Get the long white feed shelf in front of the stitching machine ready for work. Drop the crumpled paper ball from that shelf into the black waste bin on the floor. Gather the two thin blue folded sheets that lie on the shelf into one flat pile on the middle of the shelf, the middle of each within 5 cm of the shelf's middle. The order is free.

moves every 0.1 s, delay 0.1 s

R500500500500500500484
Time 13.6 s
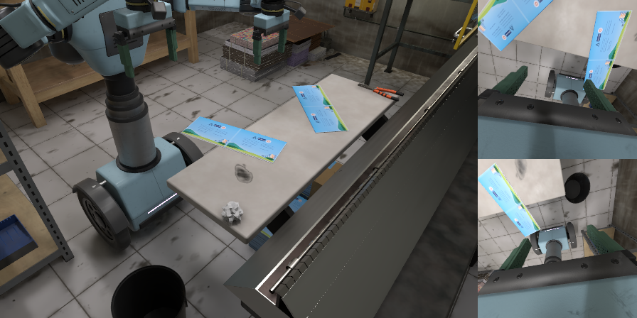C540 R451582430500600500434500425110e385560415 L524604499500600500434500425110e512580566

R503500497499500499500
R507501491498500498500e498492501
R515505482497499496500e495486502
R522509472495499493500e493485502
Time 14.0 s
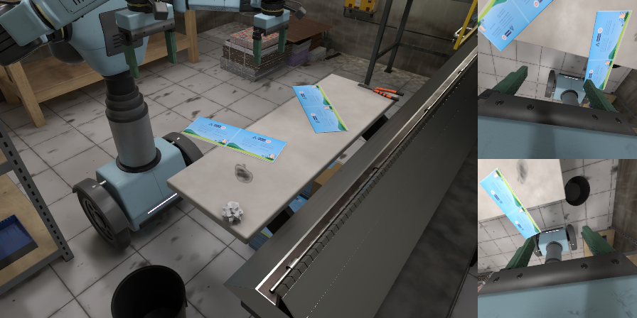C540 R454583426503600498434500425094e384557415 L524604499500600500434500425110e512580566

R528516466492499490500e498493501
R532523464491498489500e502505499
R533530465491498489500
R530535468491498488500
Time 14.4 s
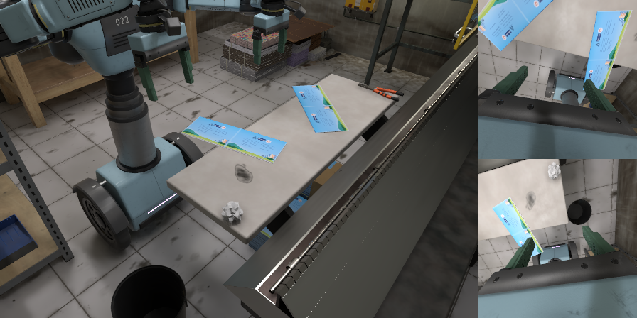C540 R467592411518597486436501423094e385558415 L524604499500600500434500425110e512580566

R527539470490498488500
R526542471490498488500
R526545474490498488500
R524546476491499488500
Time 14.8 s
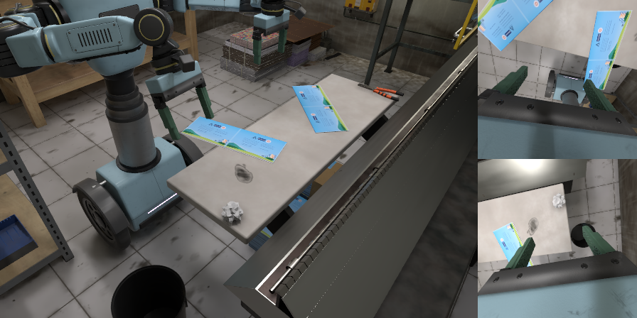C540 R477607401532591476438501422094e385565413 L524605499500600500434500425110e512580566

R522547478491499488500
R519549480491498488500
R518548482491498489500
R518544483492499490500
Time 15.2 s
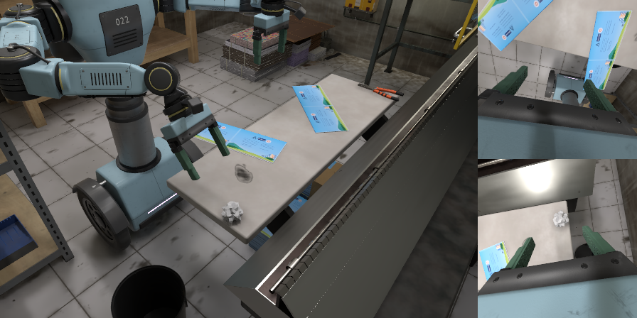C540 R487630390549580464440500420094e386581413 L524604499500600500434500425110e512580566

R515534488493499492500
R509525493495499494500
R504514497
R501506499499500498500
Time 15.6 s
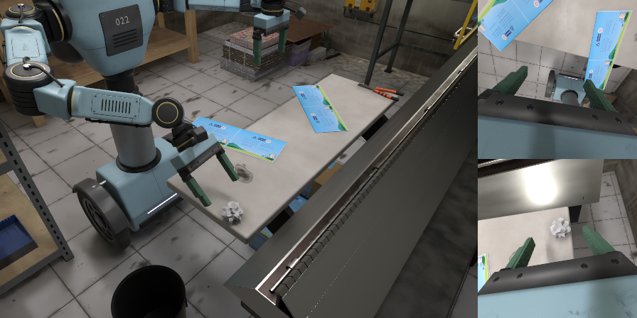C540 R492641387556572459441500419094e387588414 L524604499500600500434500425110e512580566

hold
hold
R500501499
R501503498
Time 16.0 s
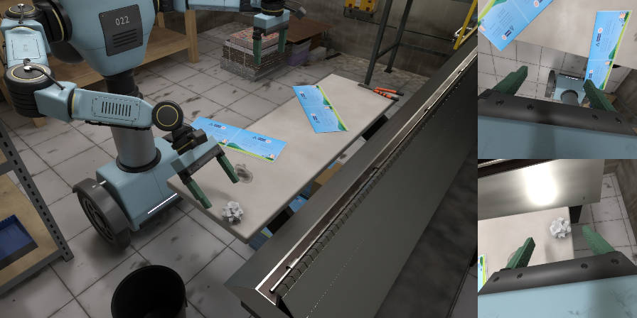C540 R492642387556572459441500419094e387589414 L524604499500600500434500425110e512580566

R503506497
R507511495
R511515492
R512517491
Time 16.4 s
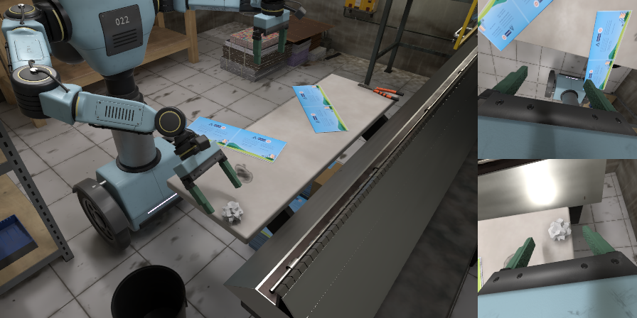C540 R495646384556572459441500419094e391591416 L524604499500600500434500425110e512580566

R511516491
R508512493
R505508495
hold
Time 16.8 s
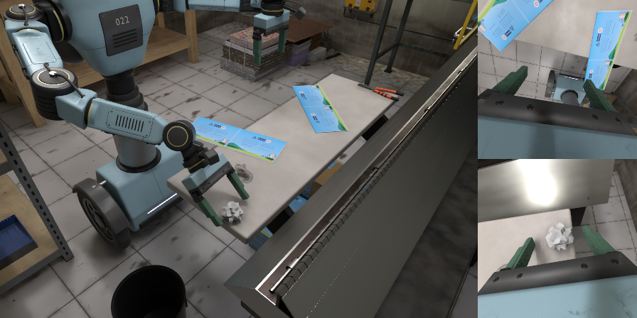C540 R498652381556572459441500419094e396594420 L524604499500600500434500425110e512580566

R501501499
hold
R500500500500500500460
R500500500500500500460
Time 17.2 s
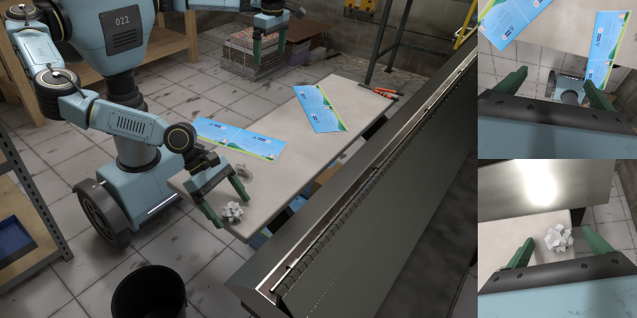C540 R498652381556572459441500419086e397595420 L524604499500600500434500425110e512580566

R500500500500500500460
R500499501500500500460
R500499501500500500460
R500500500500500500490
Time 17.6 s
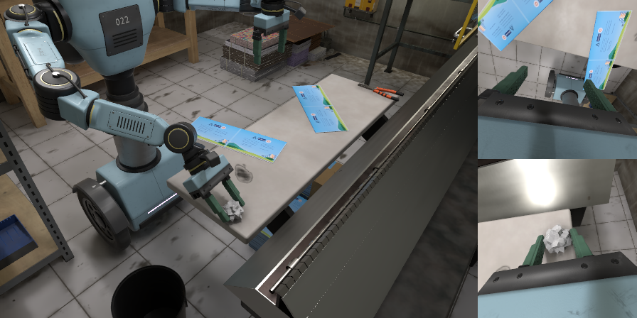C540 R498652381556572459441500419044e397594420 L524604499500600500434500425110e512580566

R500500499500500500490
R500500500500500500490
R500500500500500500490
R500500500500500500490
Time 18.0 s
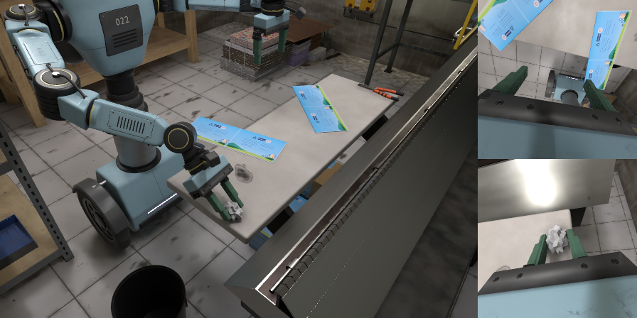C540 R498652381556572459441500419036e397594420 L524604499500600500434500425110e512580566

R500500500500500500490
R500500500500500500490
R500500500500500500490
R500500500500500500490
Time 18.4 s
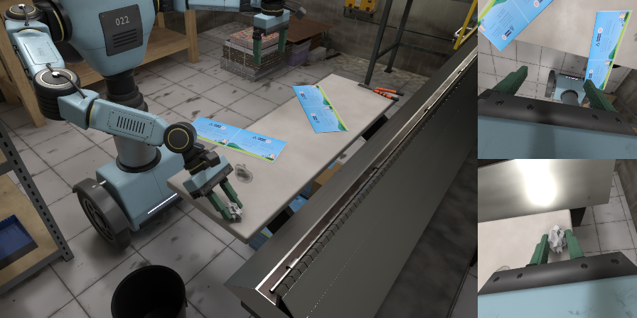C540 R498652381556572459441500419031e397594420 L524604499500600500434500425110e512580566

R500500500500500500490
R500500500500500500490
R500499500
R500495500
R499490500
R494484497502501501500
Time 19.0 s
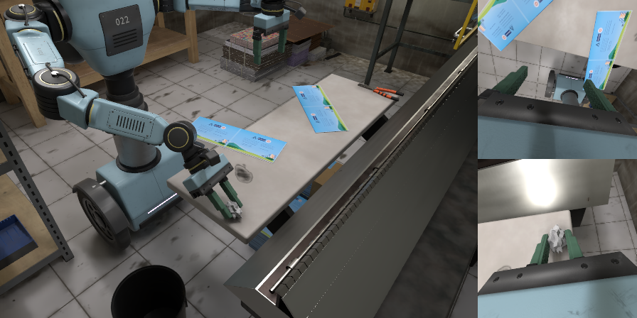C540 R498650381556572459441500419031e396593420 L524605499500600500434500425110e512580566

R488481492503503502500
R477485486505507504500
R468493483507510506500
R462505481508511507500
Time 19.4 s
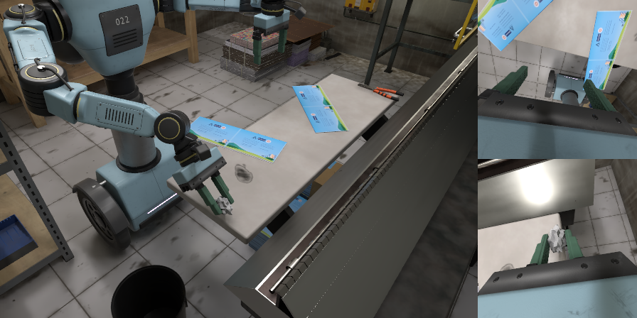C540 R489644376548577459434502425031e391589416 L524604499500600500434500425110e512580566

R461517483508511507500
R462531488507510506500
R465541494505509505500
R468546499504507504500
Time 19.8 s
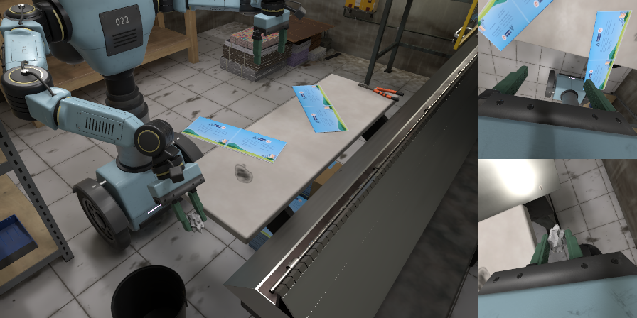C540 R473655370535585461423503436031e384592413 L524604499500600500434500425110e512580566

R471547501504505504500
R473547502504505503500
R474548503503505503500
R475548506503504502500
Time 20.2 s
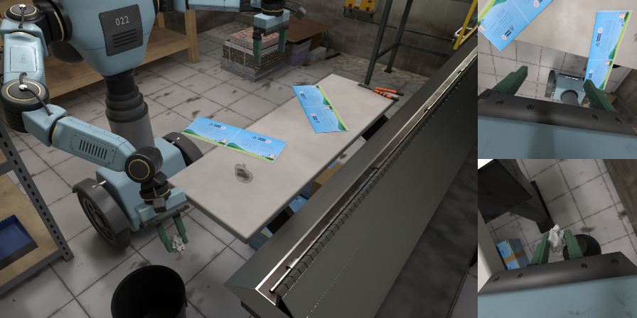C540 R462673371529588463419502442031e380598413 L524605499500600500434500425110e512580566

R475547510503504502500
R475546513502504502500
R475545514502503502500
R473547515502503502500
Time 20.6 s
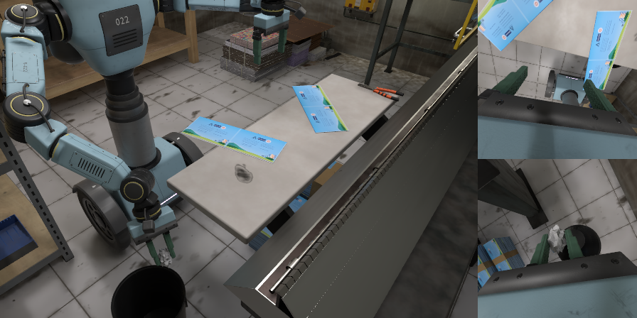C540 R450696376523591465415502447031e376609415 L524604499500600500434500425110e512580566

R471546514502503502500
R471545517502503502500
R471542520502503501500
R471540523502503501500
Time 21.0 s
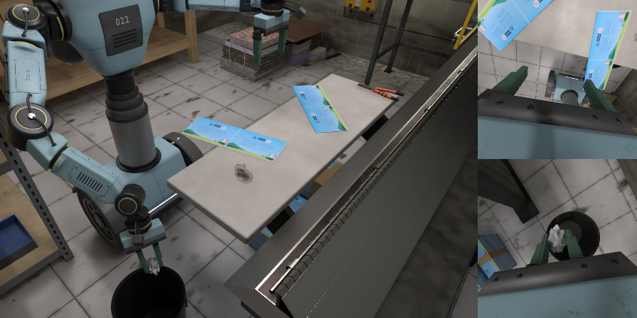C540 R438716383519592467413501451031e371618418 L524604499500600500434500425110e512580566

R470539525502502502500
R472538526502502502500
R474538525502502501500
R479538520
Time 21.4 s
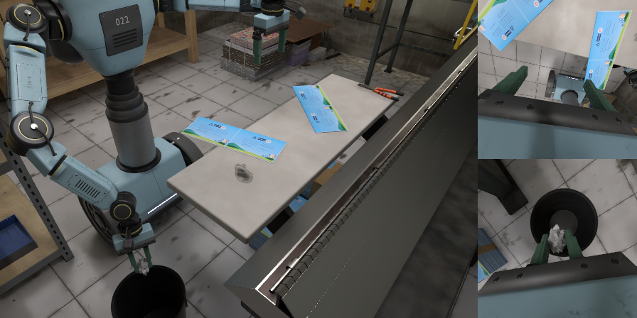C540 R426732394516594469411500454031e367626422 L524604499500600500434500425110e512580566

R483538514501501501500
R491535508
R497531503
R500522500
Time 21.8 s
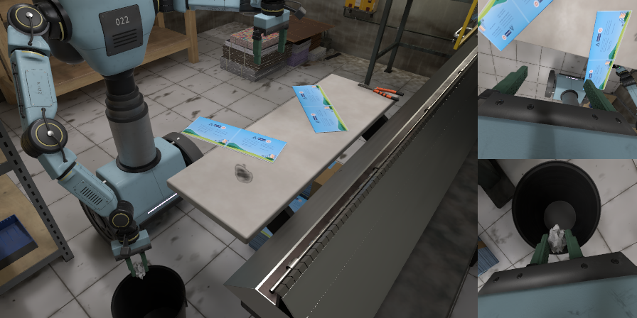C540 R421748398515594470411500455031e372636432 L524604499500600500434500425110e512580566

R500513499
R501506499
hold
hold
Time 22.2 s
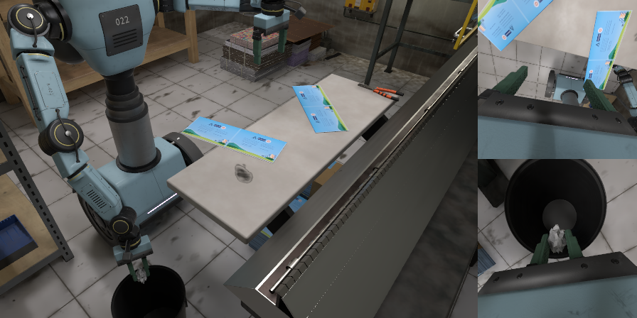C540 R421751398515594470411500455031e376639438 L524604499500600500434500425110e512580566

hold
R500500500500500500540
R500500500500500500540
R500500500500500500532
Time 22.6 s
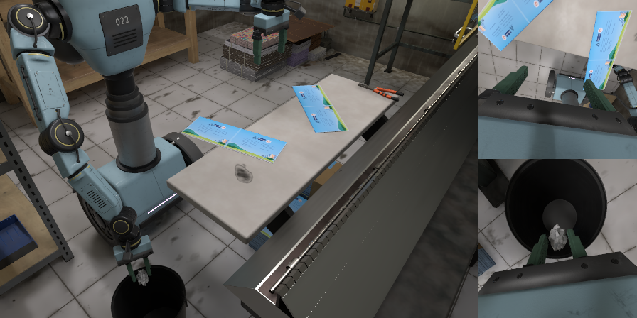C540 R421751398515594470411500455054e376639438 L524604499500600500434500425110e512580566

hold
hold
hold
hold
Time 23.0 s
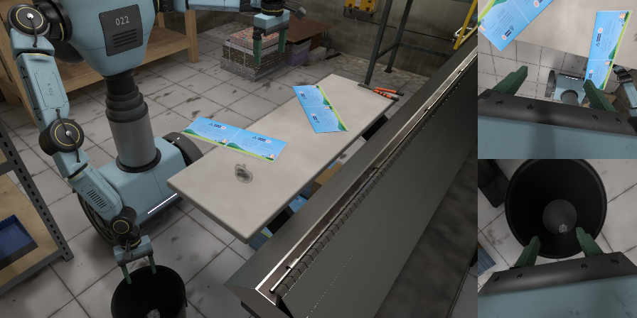C540 R421751398515594470411500455071e376639438 L524604499500600500434500425110e512580566

hold
R500497500 L500498500
R500491500e498490497 L500491500e500492500
R500484500e500483500 L500483500e500484500
R500480500e502480502 L500480500e500480500
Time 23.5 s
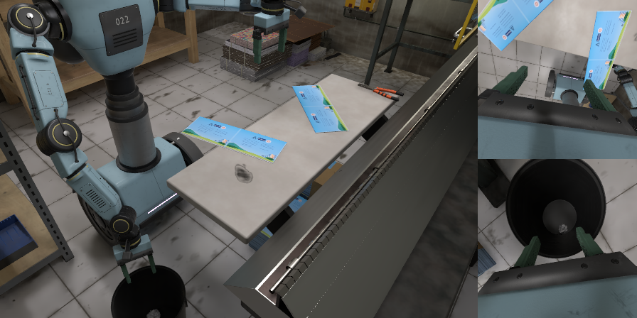C540 R421748397515594470411500455071e375635436 L524602499500600500434500425110e512577566

R499484501e501484502 L500485500e500483501
R500492501e500491501 L500492500
Re500498500
hold
